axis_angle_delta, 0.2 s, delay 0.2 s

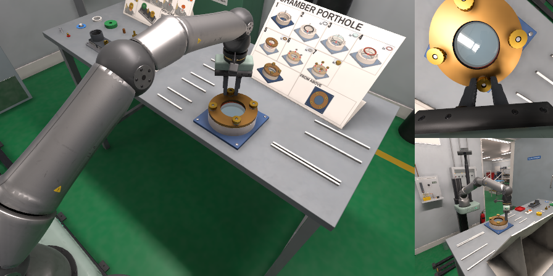R 739 46 73, 0 0 -100, -63 78 0, 24. Base. Camera 174 -328 621, 50 41 -76, 66 -75 2

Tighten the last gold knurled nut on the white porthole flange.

position: 0.0 0.0 -0.1; rotation: 0.00 0.00 -1.00 49.6; gripper: 1.2
base: 0.0 0.0 0.0
